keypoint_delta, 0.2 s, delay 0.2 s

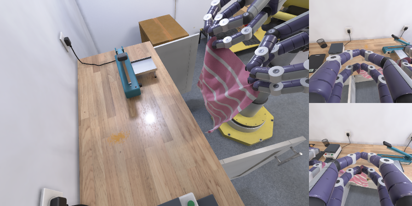R 170 274 470, -78 47 -42, -46 3 89, 0, tips 30 -8 235, 29 10 236, -29 12 236, -29 -11 236. L 230 272 278, -85 50 -15, -18 0 98, 0, tips 29 7 235, 29 -11 235, -29 -12 235, -29 12 235. Camera 1469, -7 79 60, 100 8 0

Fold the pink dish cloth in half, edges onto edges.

R500498499499501503499499503t500531483i500454474m500455474r500544475 L502505496496492508494492507t500472484i500542476m500543476r500457476
